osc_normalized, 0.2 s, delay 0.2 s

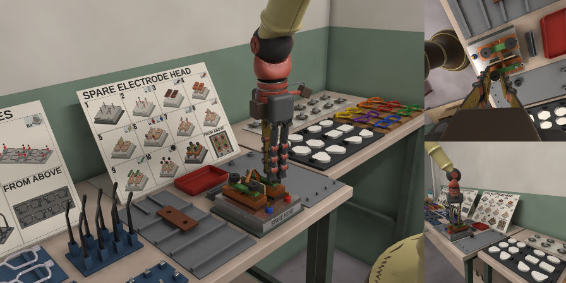R 572 53 927, -1 0 -100, 99 13 -1, 23. Base. Camera -192 401 1342, 89 -25 -38, -29 -96 -5

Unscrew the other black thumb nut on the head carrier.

[0.000, 0.003, 0.001, 0.002, 0.001, 0.693, 0.80, 0.000, 0.000, 0.000]
